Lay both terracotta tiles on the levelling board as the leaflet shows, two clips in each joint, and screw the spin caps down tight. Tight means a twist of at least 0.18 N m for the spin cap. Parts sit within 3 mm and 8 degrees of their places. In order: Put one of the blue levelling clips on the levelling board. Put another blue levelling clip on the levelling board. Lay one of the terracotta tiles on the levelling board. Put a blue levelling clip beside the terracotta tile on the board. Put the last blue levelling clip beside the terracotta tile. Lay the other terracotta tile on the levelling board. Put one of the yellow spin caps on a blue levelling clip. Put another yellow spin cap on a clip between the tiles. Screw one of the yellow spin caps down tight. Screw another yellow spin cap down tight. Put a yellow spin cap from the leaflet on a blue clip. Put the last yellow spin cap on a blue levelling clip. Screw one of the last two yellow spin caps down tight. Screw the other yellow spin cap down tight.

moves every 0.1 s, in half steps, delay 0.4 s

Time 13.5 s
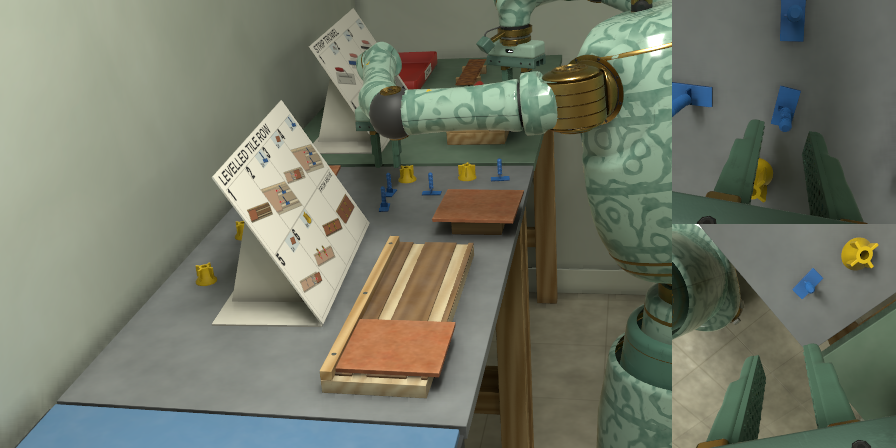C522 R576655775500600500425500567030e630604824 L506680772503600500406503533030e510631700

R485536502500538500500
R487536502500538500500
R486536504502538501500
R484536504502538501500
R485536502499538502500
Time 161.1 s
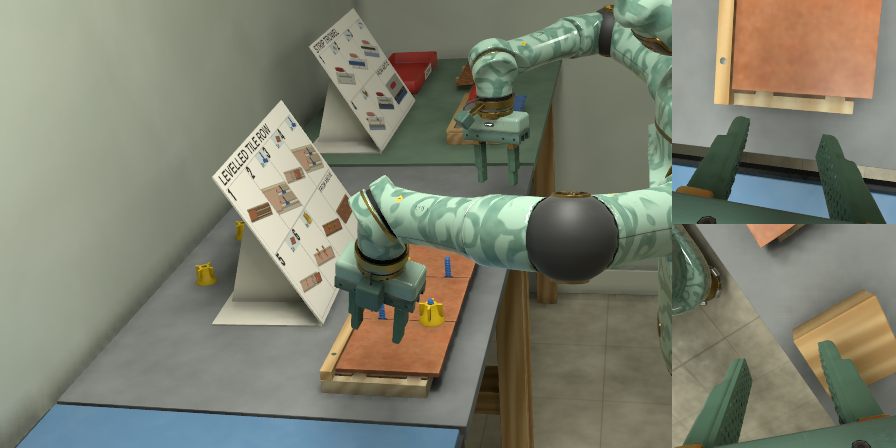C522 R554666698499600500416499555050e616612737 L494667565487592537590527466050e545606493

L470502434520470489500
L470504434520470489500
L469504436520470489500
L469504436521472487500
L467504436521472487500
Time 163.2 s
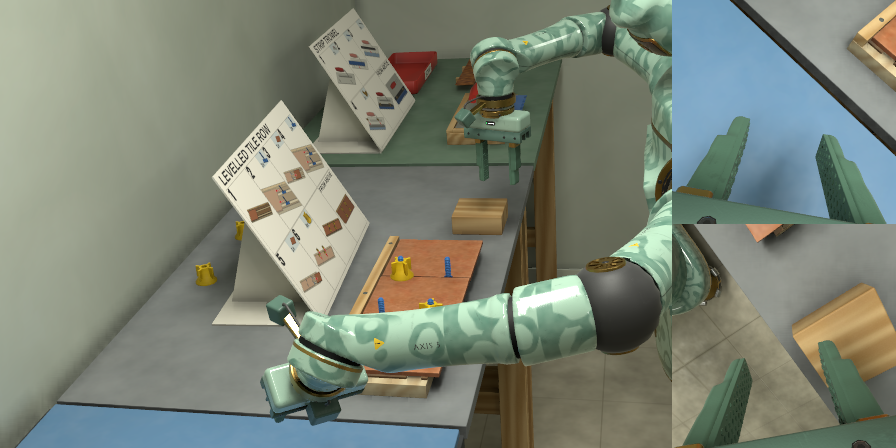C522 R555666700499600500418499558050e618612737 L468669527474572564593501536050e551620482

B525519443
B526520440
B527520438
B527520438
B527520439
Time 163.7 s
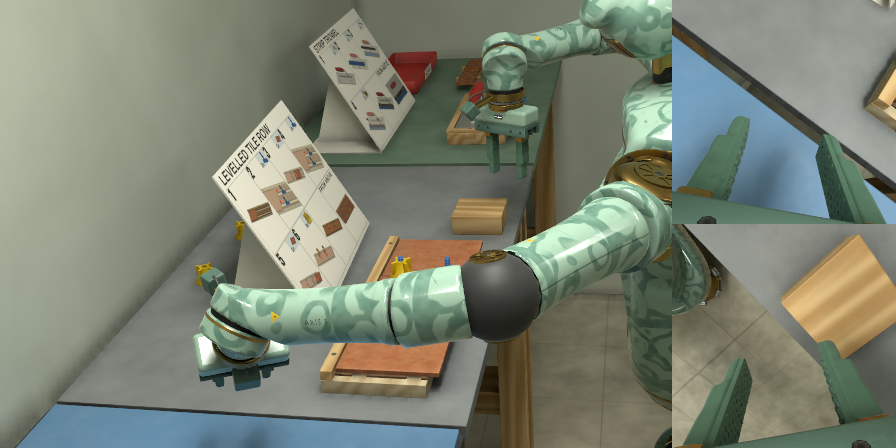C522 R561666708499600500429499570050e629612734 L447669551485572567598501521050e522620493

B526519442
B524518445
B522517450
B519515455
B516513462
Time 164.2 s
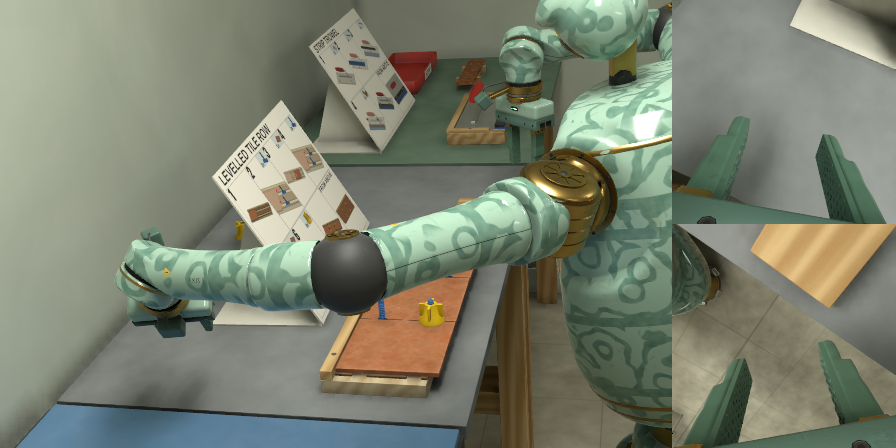C522 R571666717499600501446499584050e643612728 L424669591501573569600501498050e484620517

B513510469
B510508477
B506505486
hold
hold
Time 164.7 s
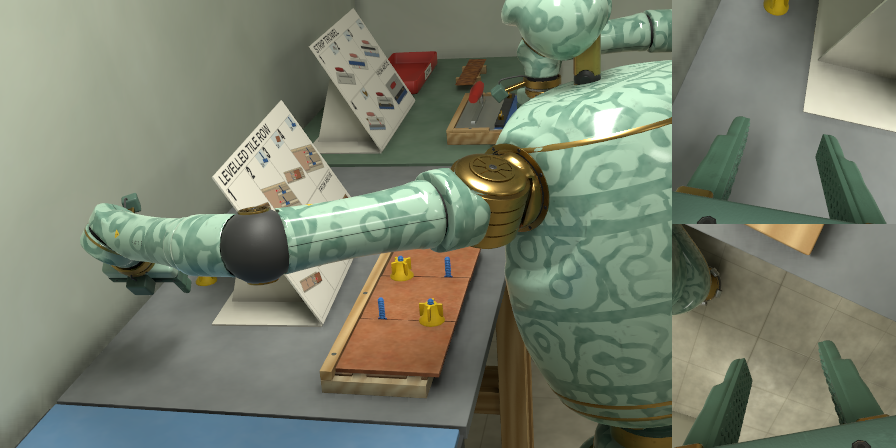C522 R580666722499600501461499592050e653612720 L414669622512573568598501481050e460620541

hold
hold
hold
L497500530504500499500
L495504565507500498500e484510552
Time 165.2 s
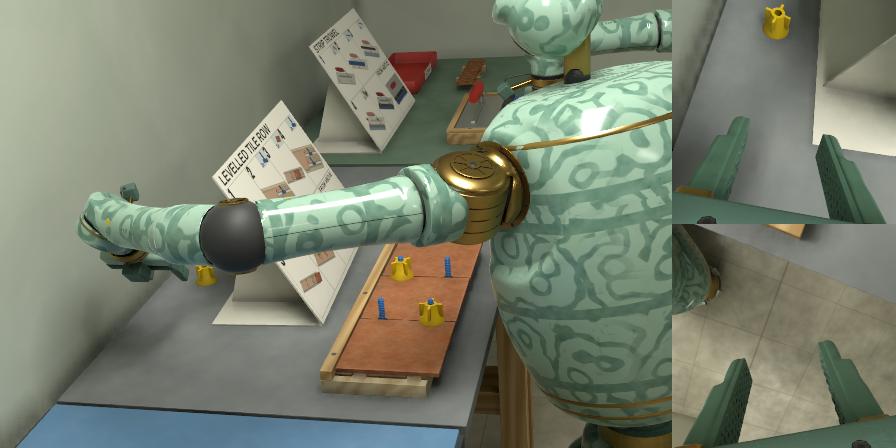C522 R583666724499600501467499594050e656612718 L412669634516573567597501476050e454620548

L496512595507500498500e483520570
L501518607507498498500e485530577
L511524610506498500500e488538580
L518532606e493542577
L524534601e500544575
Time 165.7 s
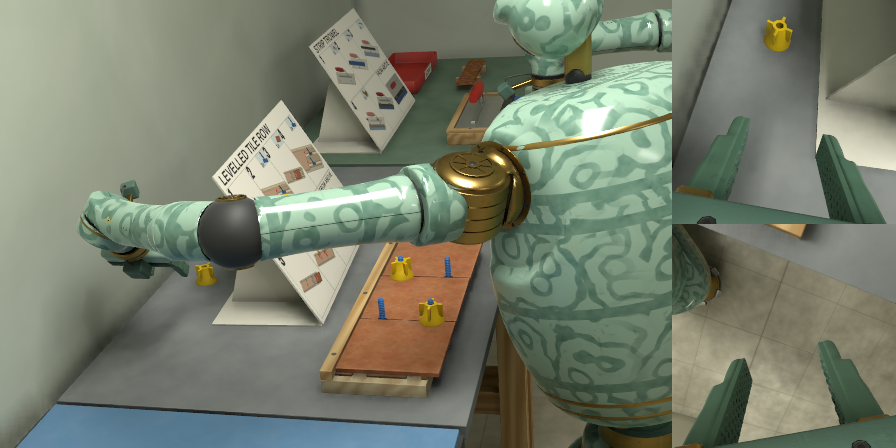C522 R583666724499600501467499594050e656612718 L411669638516571568597501476050e452621554

L526534594e506544571
L521530575e509536561
L515524555
L508512530
hold
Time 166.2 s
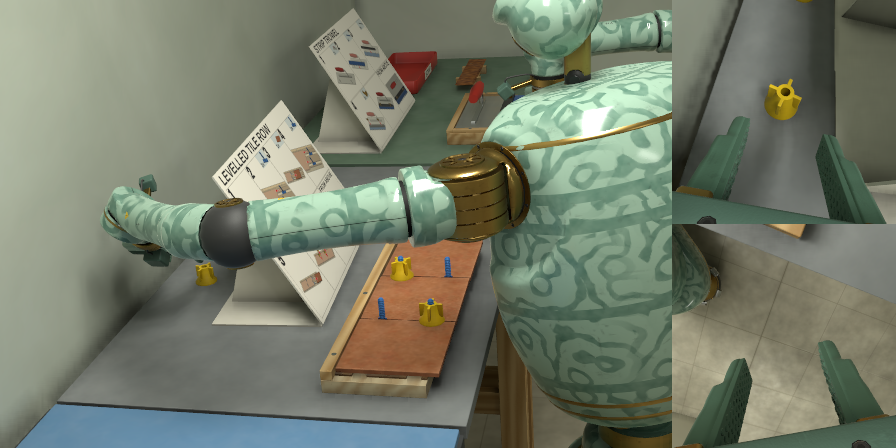C522 R583667724499600501466499594050e656612718 L414677668517568571597501476050e450630575

hold
hold
L503520505500506500500
L503538511501510498500e512534537
L506544514501508498500e516540538
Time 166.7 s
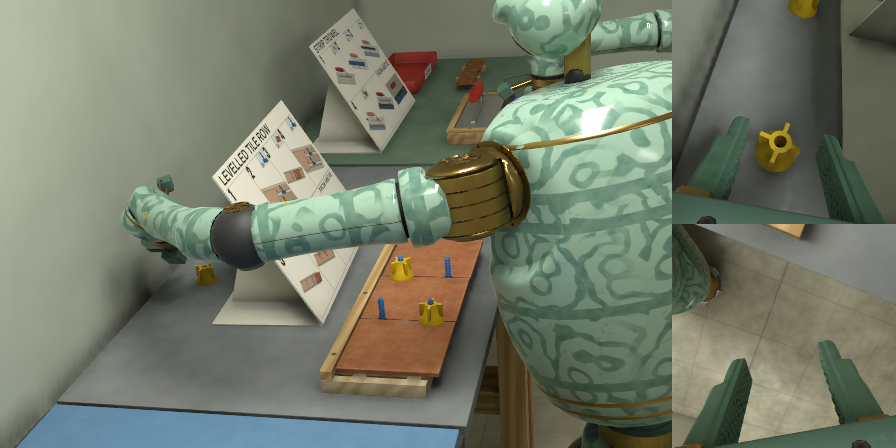C522 R583666724499600501466499594050e656612718 L417682680517568572597501476050e451636585

L506538514e513532527
L504520507e509518513
hold
hold
hold
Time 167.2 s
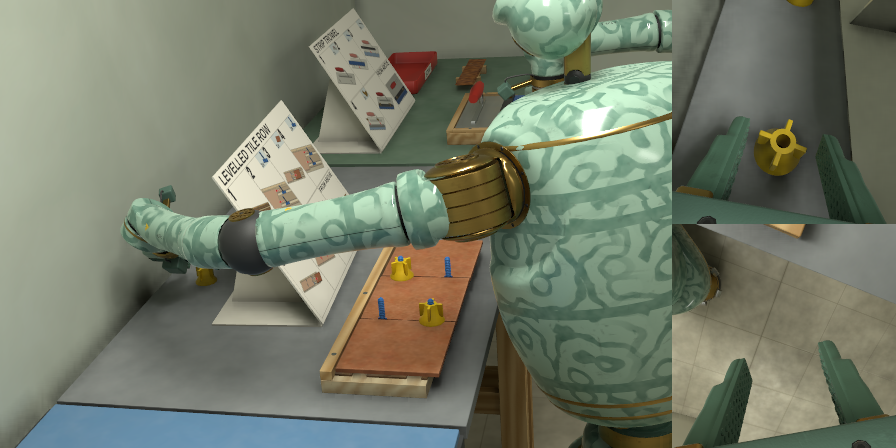C522 R583667724499600501466499594050e656612718 L418688682521568571596500471050e453641591

L500498500500500500465
hold
hold
hold
hold
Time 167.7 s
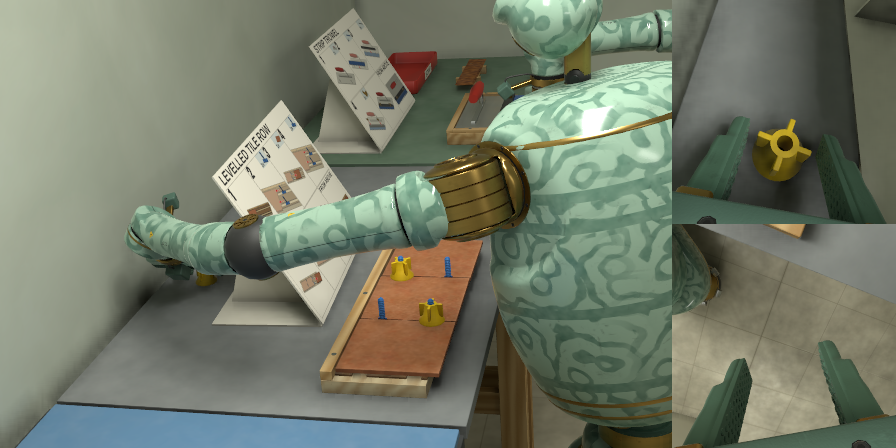C522 R583666724499600501466499594050e656612718 L418691684521568571596501471050e454643593

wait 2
L497478489
L492454472
L483442445
L480444421
L476450407
L475452403
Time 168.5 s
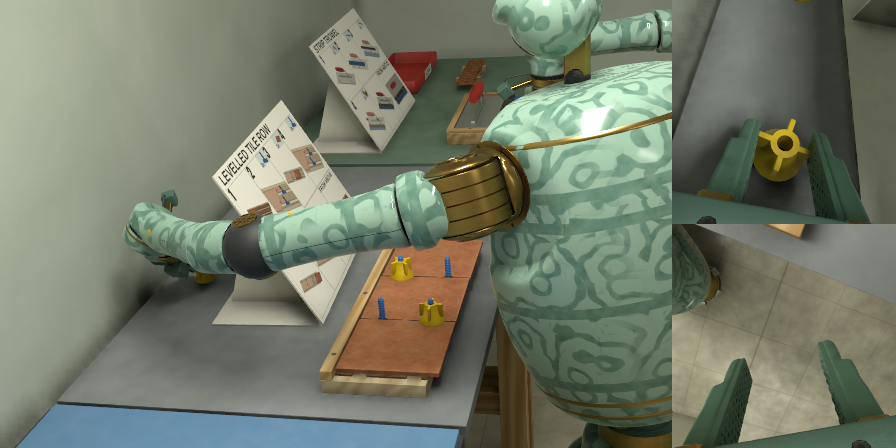C522 R583667724499600501466499594050e656612718 L418688682521568571596501472036e453643592

L478456399
L483460399
L494470396
L505480399
L511488416
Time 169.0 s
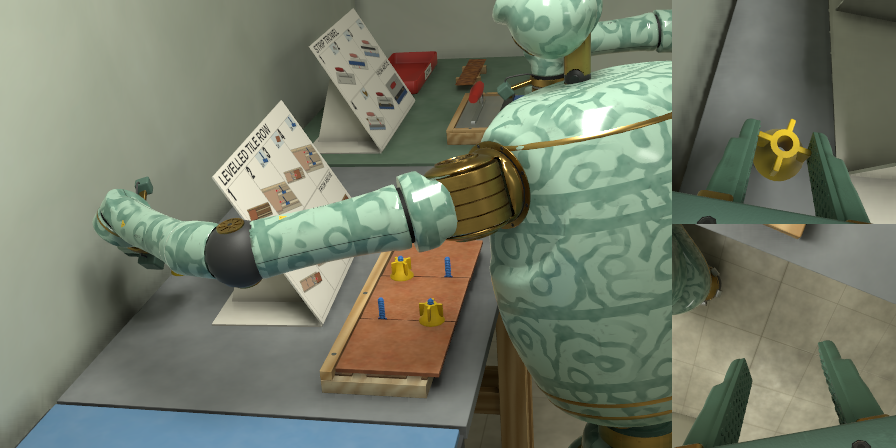C522 R583666724499600501466499594050e656612718 L412675660520568571596501472036e450636573

L512492441
L507498469
L503500489
hold
hold
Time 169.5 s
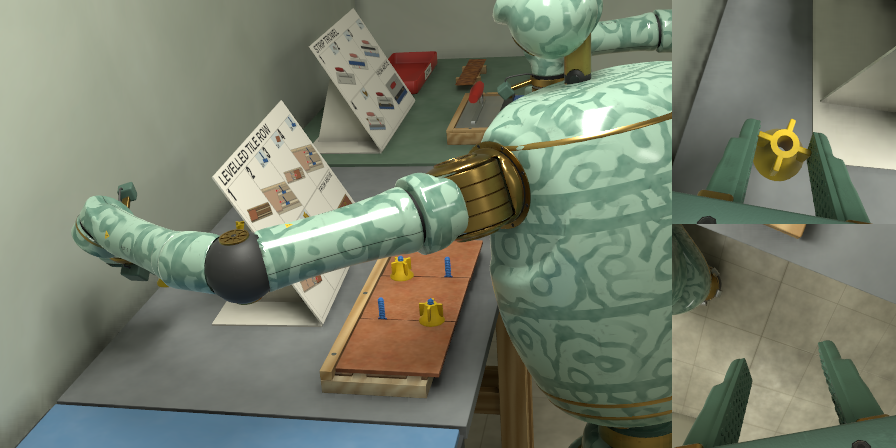C522 R583666724499600501466499594050e656612718 L412669637520568571596501472036e453632551

hold
B501497505
B502492514
B503487525
B504482535
B505476544
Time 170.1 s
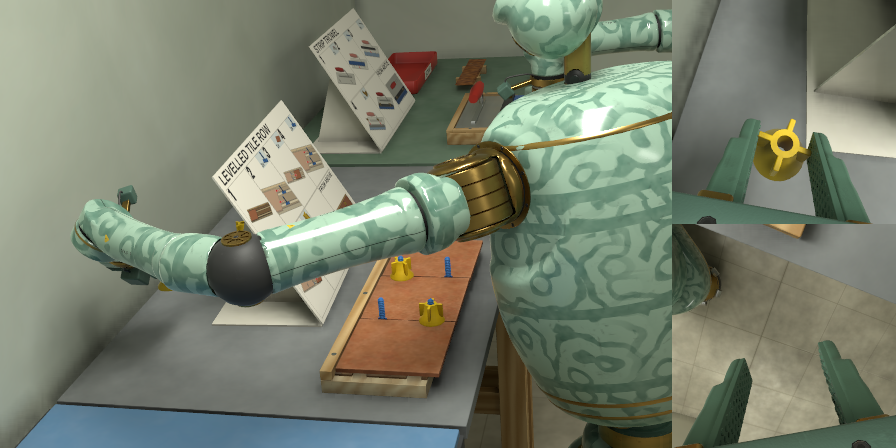C522 R583666724499600501466499594050e656612718 L413669633521568571596500471036e454631548

B506471553
B508468561
B509464568
B510461574
B510459577
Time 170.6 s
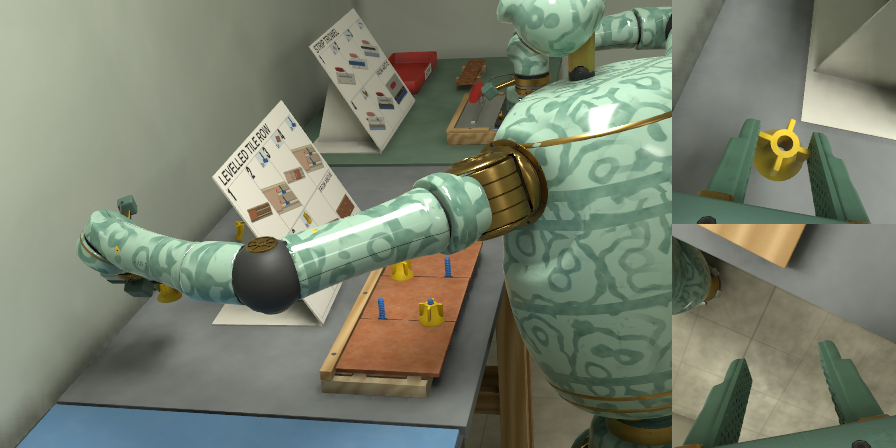C522 R574666729499600501457499590050e647612731 L414669621513567573598500481036e465631540

B511458579
B511457581
B511457581
B511458580
B511460576
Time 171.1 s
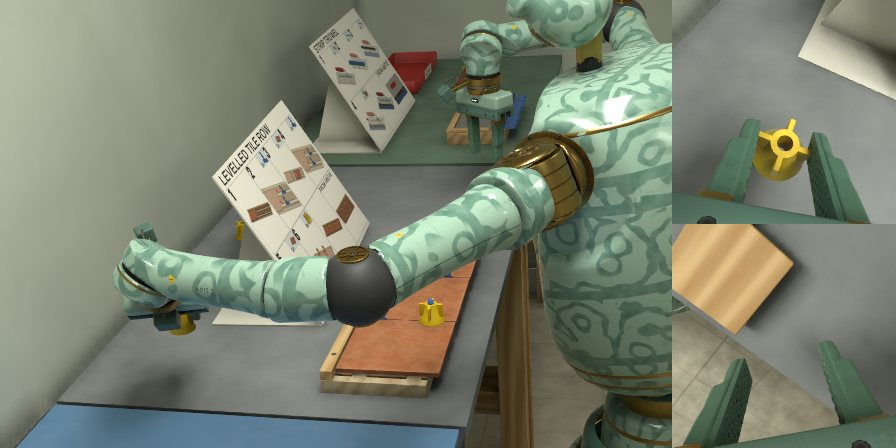C522 R552666737499600501435499576050e622612757 L424668592494568574600501507036e493631526

B510462572
B508465566
B507468559
B506473551
B505478542
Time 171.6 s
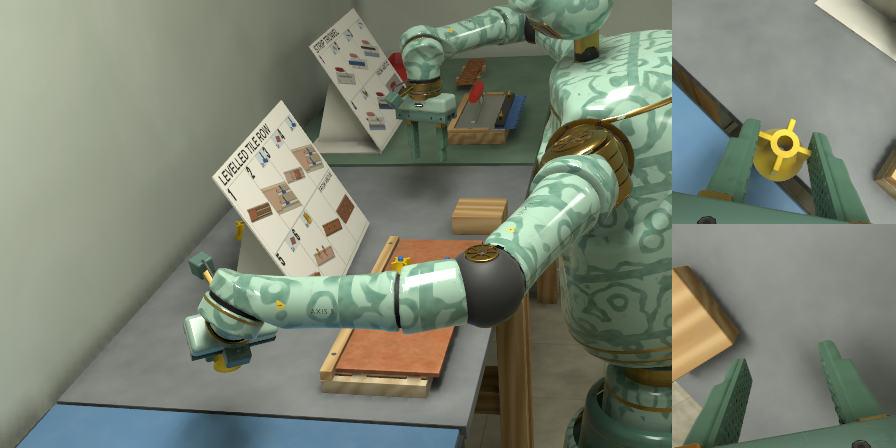C522 R524666738499600500416499554050e584612778 L444668562473567569593501536036e529631520

B504483532
B503488522
B501493511
hold
hold
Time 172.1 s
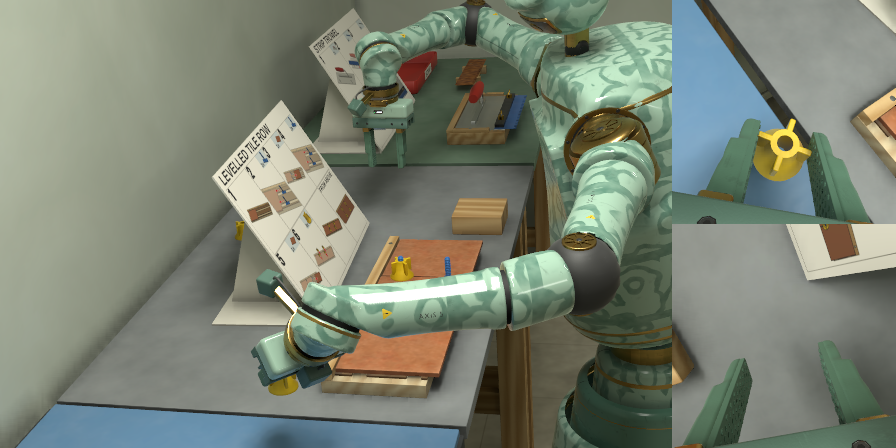C522 R504667734499600500407499536050e556612786 L463668546460568562584501555036e555631522

hold
hold
hold
hold
R499498504
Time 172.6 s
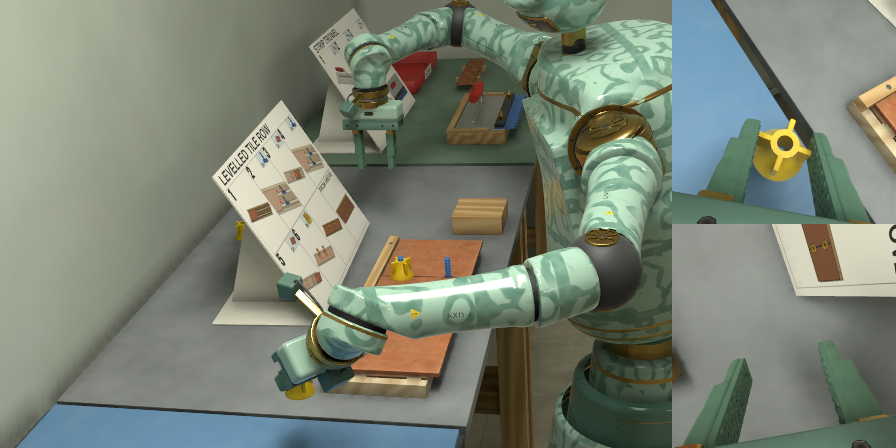C522 R501666733499600500405499532050e550612787 L467668543457568560581500558036e560631523

R488492526495502503500
R476488553489504507500
R459484573484506510500
R443484579482506511500
R429486577479508513500
R418488569479508513500
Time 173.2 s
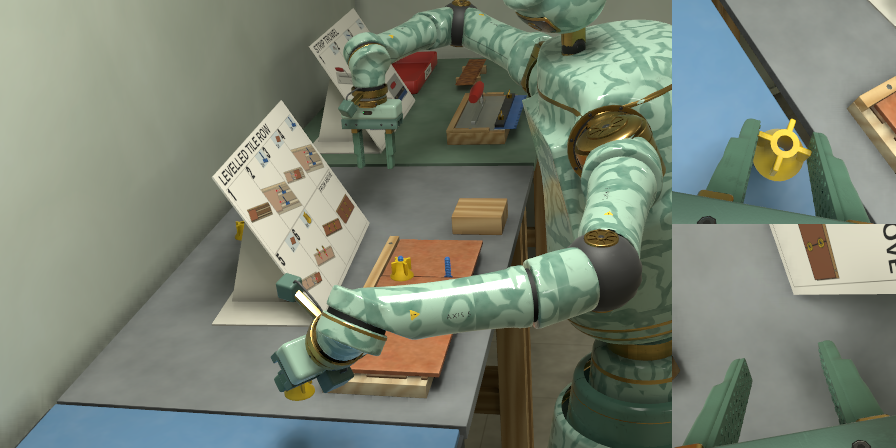C522 R499666735498600499405499532050e551613788 L467669543457568560582500558036e560631523

R407494558479508513500
R399500543479508513500
R393510522479508513500
R391518500479508513500
R394528478479508513500
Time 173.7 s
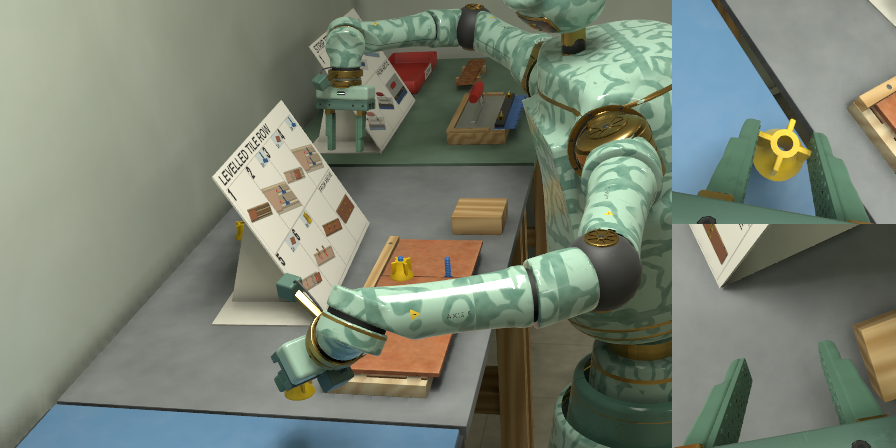C522 R483662755489598482408496538050e557616791 L467669543457568560582500558036e560631523

R402536458479508513500
R414542440479508513500
R423544429479506513500
R435544420480506511500e453536454
R448544417481506509500e462536459
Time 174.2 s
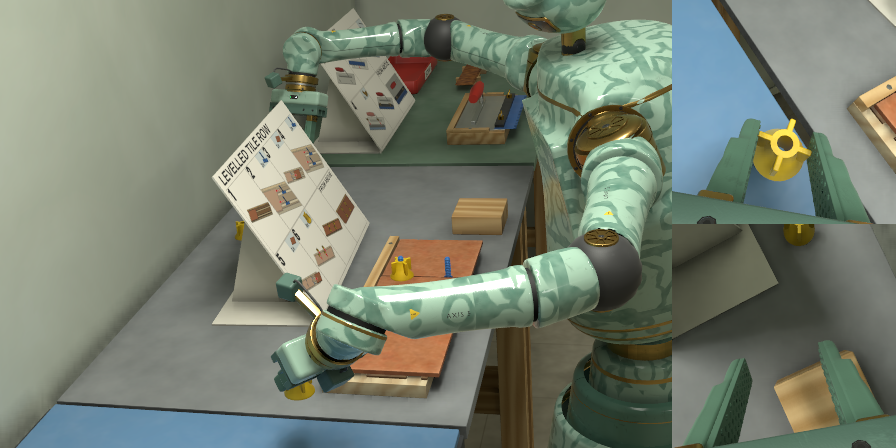C522 R456666759478591464411496545050e540619782 L467669543457568560582501558036e560631523

R463538430483506507500e474534469
R476530447488504507500
R488514469493502504500
hold
R499500498
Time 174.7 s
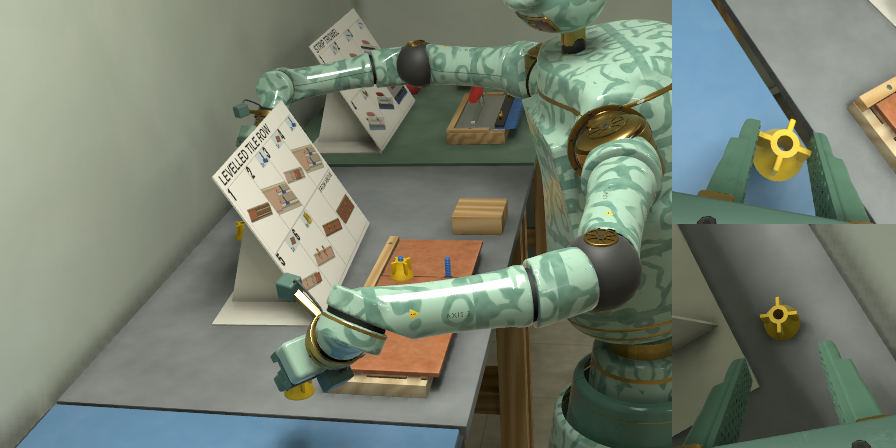C522 R437677741468580450414498551050e526628769 L467669543457568560582500558036e560631523

R501500498
hold
hold
R495516490500504500500
R489536482500506500500
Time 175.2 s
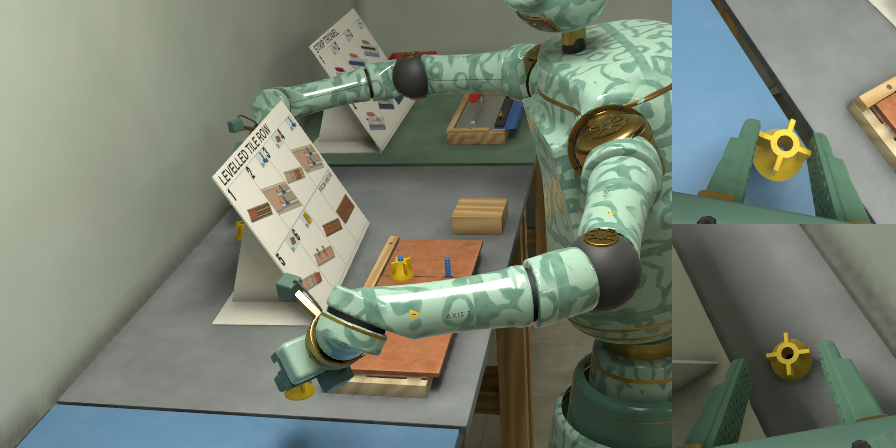C522 R434681734465576446415498553050e524632766 L467669543457568560582500558036e560631523

R489544482500506500500
R491536487
R495520494
R499506498
hold
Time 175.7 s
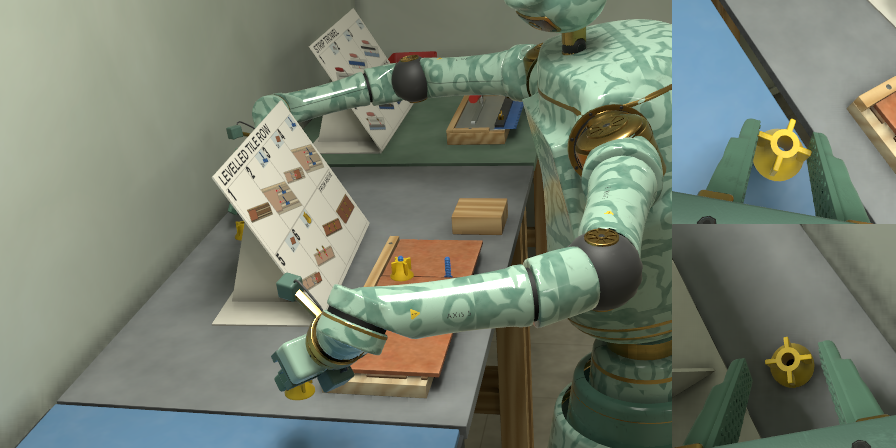C522 R432685732464576447416499554050e523634765 L467669543457568560582500558036e560631523

hold
R502498501500500500465
hold
hold
hold
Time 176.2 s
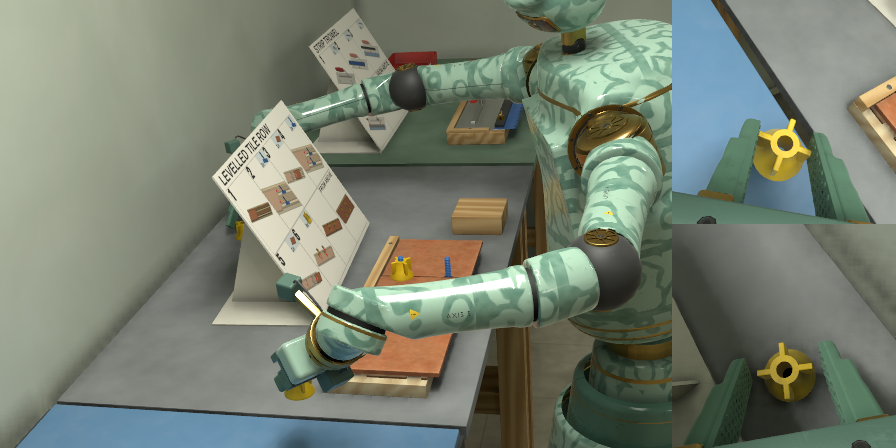C522 R431691730463576447417499556050e522637762 L467669543457568560582500558036e560631523

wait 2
R506476506
R514450517
R524436530
R531434543502498499500
R532436560508500494500
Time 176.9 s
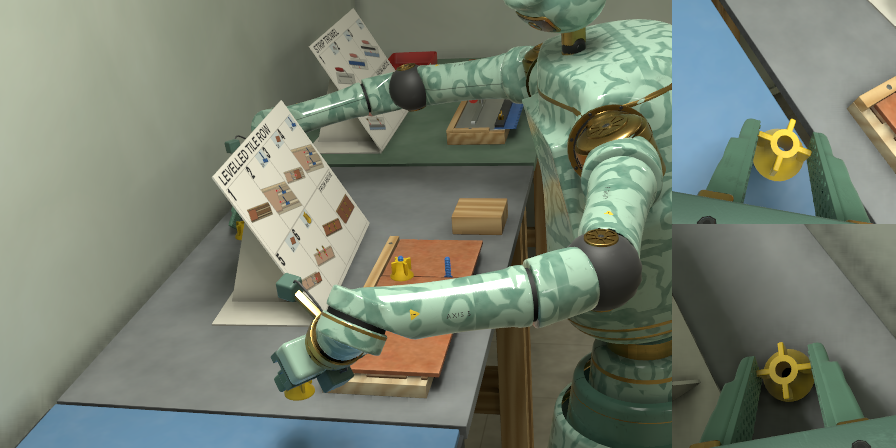C522 R431690730463576447417499556036e522637762 L467669543457568560582500558036e560631523

R533438571514500490500
R538438576517500486500
R544438576519500485500
R553438573521500486500
R559438566521498486500
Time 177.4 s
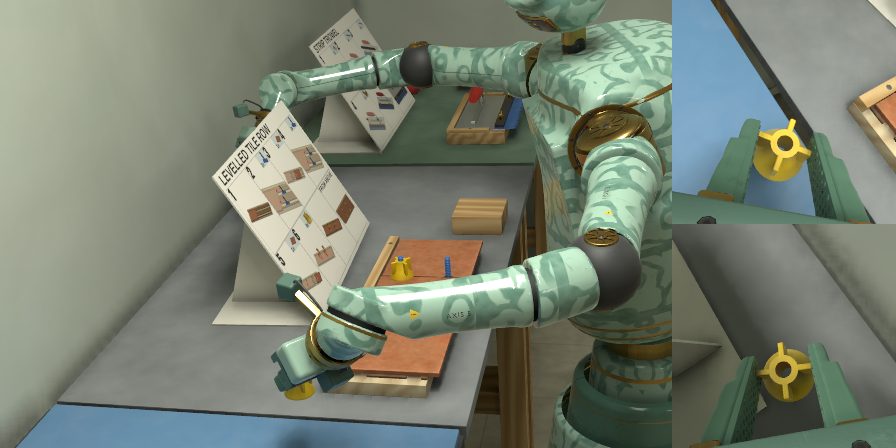C522 R437675740464578449417498556036e528628772 L467669543457568560582500558036e560631523

R572442553522498484500
R585450538522500482500
R594462514524500482500
R598476486524500482500
R589492456522500482500
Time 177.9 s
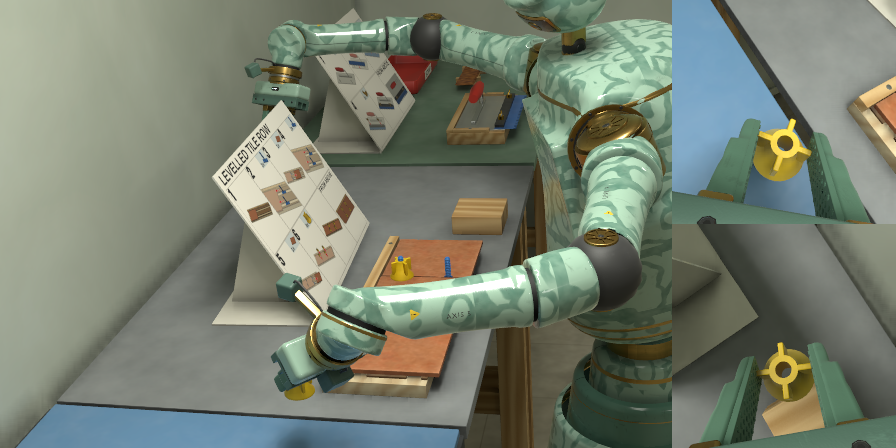C522 R449659759474589464417498555036e535616778 L467669543457567560582500558036e560631523

R576504435522500482500
R560512420522498484500e495476490
R548516418519498485500e477476480
R532514430514500488500
R519510449509500490500
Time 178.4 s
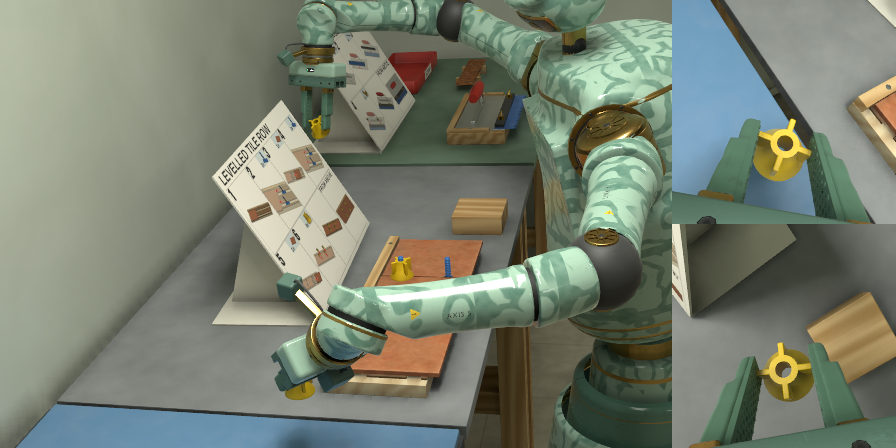C522 R472651760487598484417498555036e548609786 L467668543457567560582500558036e560631523

R511506472506500495500
hold
hold
R500498500
hold
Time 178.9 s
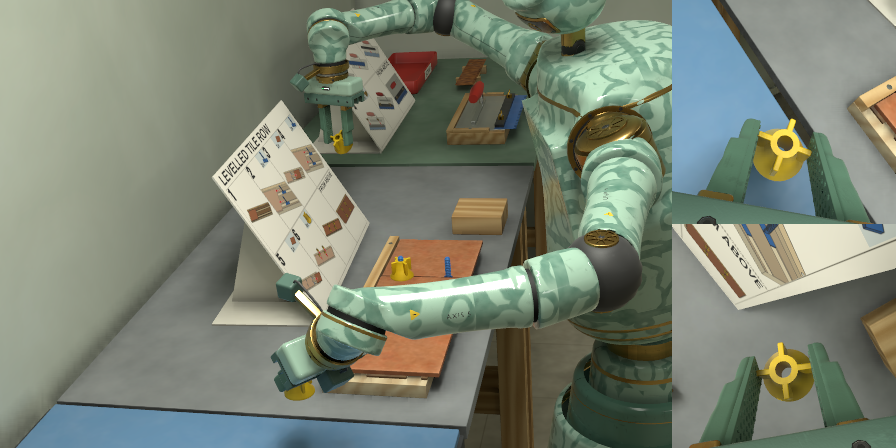C522 R483655740499600500416499555036e544605782 L467669543457568560582500558036e560631523

B498503498
B494509494
B489516490
B485522486
B481528482
B478533479
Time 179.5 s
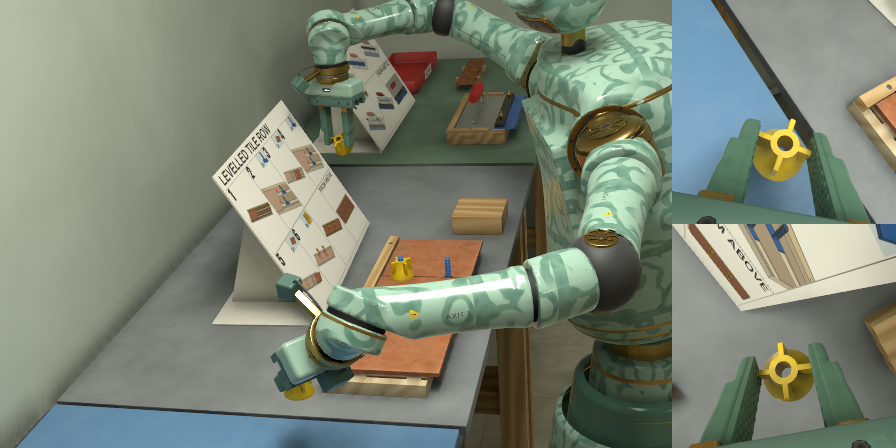C522 R483655740499600500417499555036e543604781 L467669543457568560582500558036e560631523

B476537476
B474540474
B472542473
B471543472
B471543472
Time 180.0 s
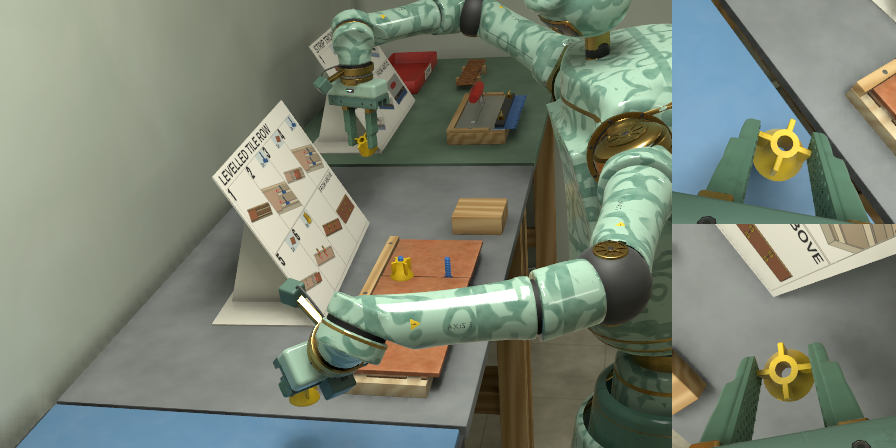C522 R496655734499600500420499560036e559604771 L469669539461568562585500553036e561631513

B472542473
B474539475
B476536477
B479532480
B482526483
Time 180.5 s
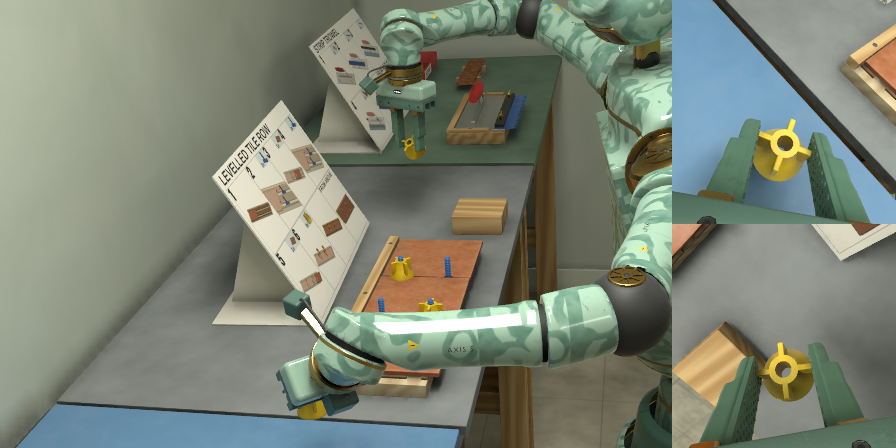C522 R519655722499600501426499567036e585604753 L472668530467568566590500544036e561631496

B486520487
B491514491
B495507495
hold
hold
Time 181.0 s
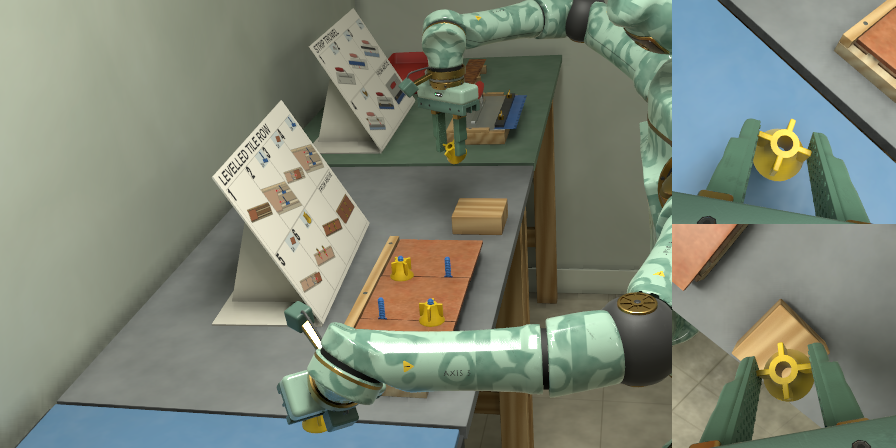C522 R536655710499600501432499573036e604604737 L474669523473567569593500537036e559631482

hold
hold
R494502477491488502500 L508498530498508499500
R487506454480478502500 L516498563498518499500
R482510442476474503500 L519496589496524501500
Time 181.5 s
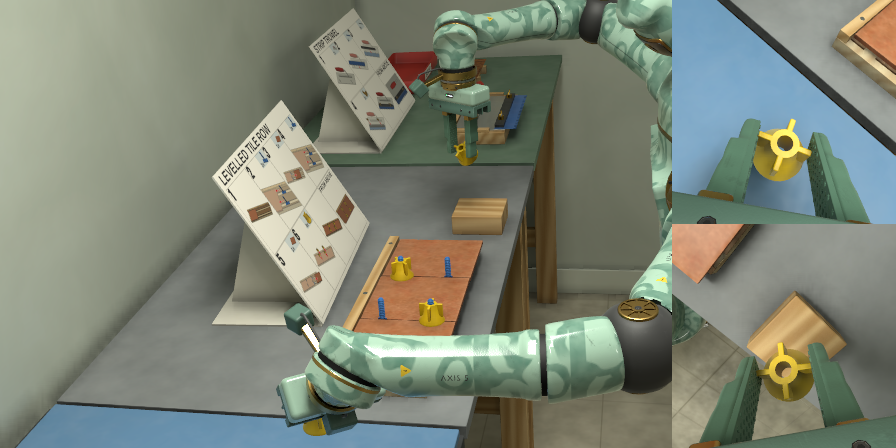C522 R540655708499600501433499574036e608604733 L474669522474568569594500535036e559631479

R481514440475472505500 L522494601496526501500
R481516438475472507500 L524494608498528499500
R481516438474474509500 L524496608500528500500
R482518436474474511500 L523496609500528500500
R482520436476474511500 L525494610500526500500
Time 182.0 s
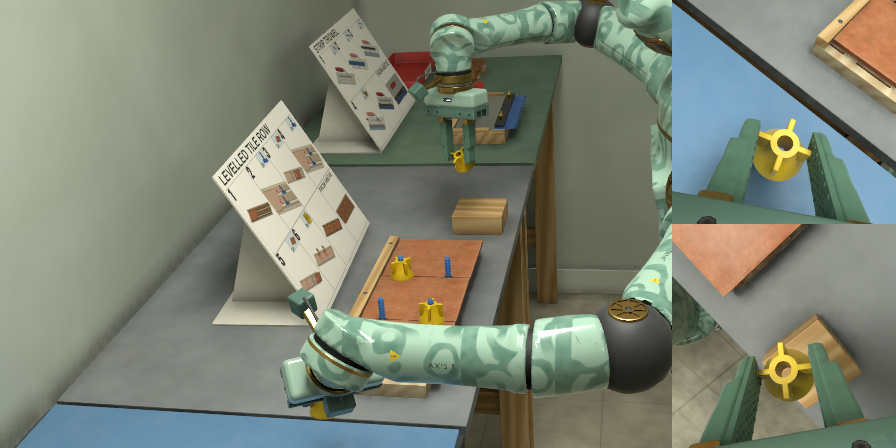C522 R538656702499600492426505567036e605606732 L476669531480569570596501527036e556632481

R484520437476474511500 L528496609500526500500
R484520437475474513500 L527500604500526500500
R483520438474474515500 L526502606502528501500e455504559
R483520438474476515500 L528504607502526501500
R484522437476476516500 L529508605504526499500
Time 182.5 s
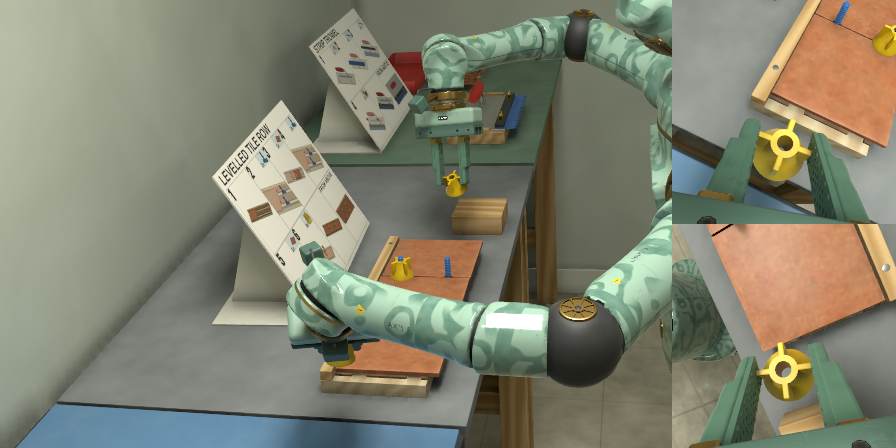C522 R532661684497595468410511542036e600612731 L482667563500570572600501500036e545635491

R486522437476476518500 L529510597504526499500
R488518442478480516500e484528491 L525512577504520501500
R491514453481484515500 L519510556502514501500
R496508472 L510506528502508501500
hold
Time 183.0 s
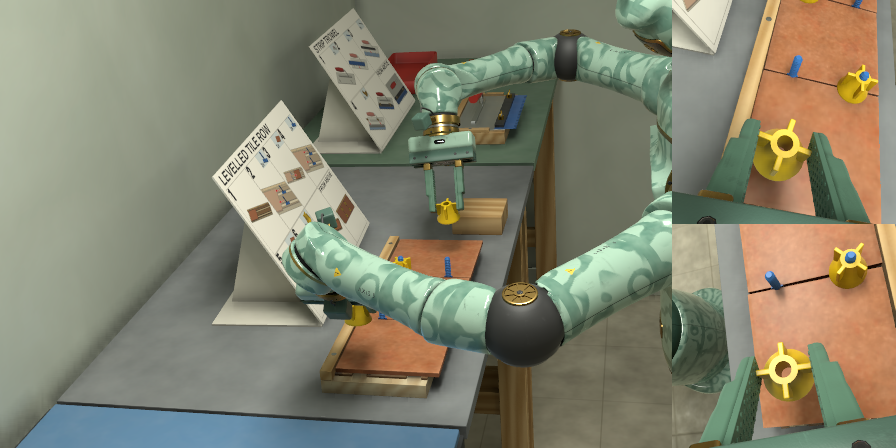C522 R528667668496585447402506517036e594621729 L489669591518569570597501475036e533637508

R501498498499500502500
hold
hold
hold
R501500477 L509498519
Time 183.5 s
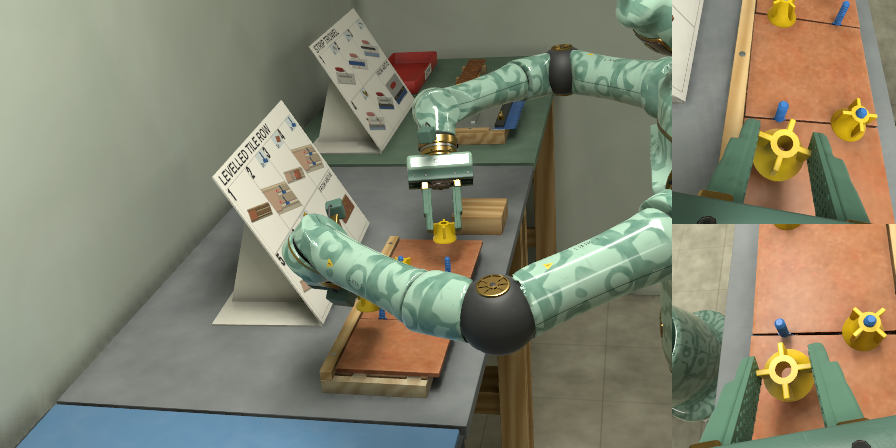C522 R526671658495577436400498505036e591626728 L492671604526568569593502463036e529639517

R501500456 L517498541498500499500
R501500450 L520500550
R499502454 L520502546
R500506466 L515506532
R501508477 L509510519
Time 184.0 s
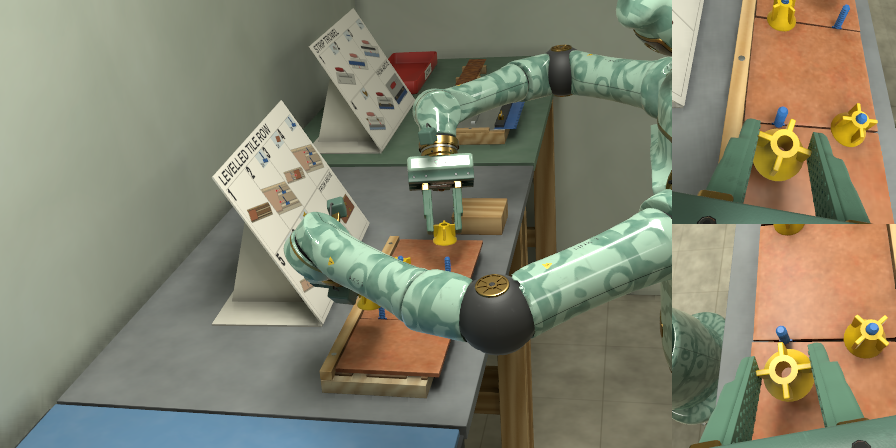C522 R526671655495577436400497505036e591626727 L493671607526568569593502463036e529639518

R501516490 L505516510
R501524496 L501524502
R502528501 L500528500
R502526501 L501528498
R500520500 L501520498
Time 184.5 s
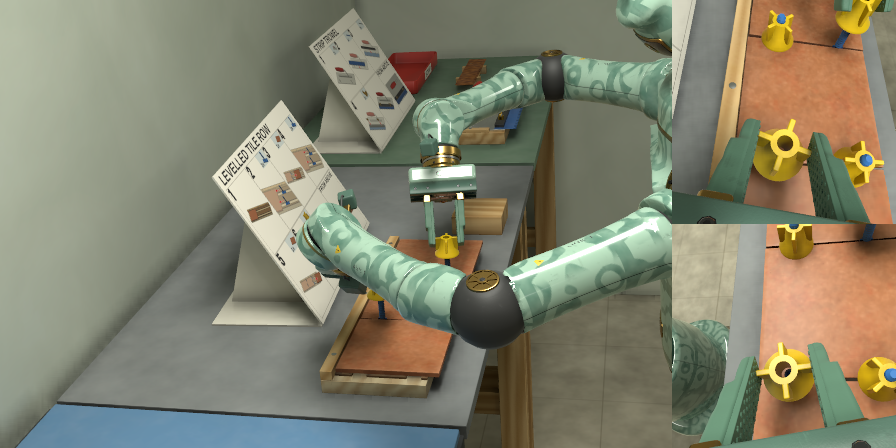C522 R525672646495577436400497505036e586627724 L497673616526568568593501463036e527640523

R500514500 L500514500
R502510501 L500510500
R502508501 L501508498
hold
hold
